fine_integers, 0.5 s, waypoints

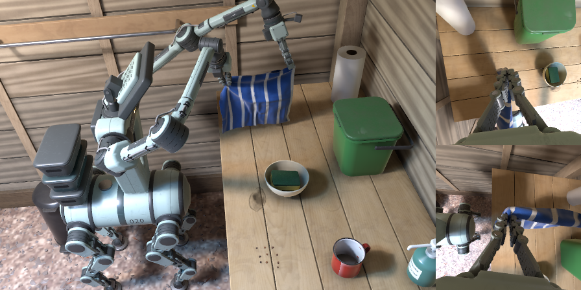R 483 53 1095, 17 47 -87, 98 -19 9, 6. L 714 48 1149, 34 -17 -92, 10 -97 22, 2. Camera 454 -1218 1935, -1 74 -67, 100 -4 -7
48286,5310,109451,-21530,-18117,-6526,606,71356,4767,114859,28951,1950,4941,218

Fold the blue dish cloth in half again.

48551,11304,109451,-21529,-18115,-6524,556,71621,10761,114859,28948,1942,4947,0
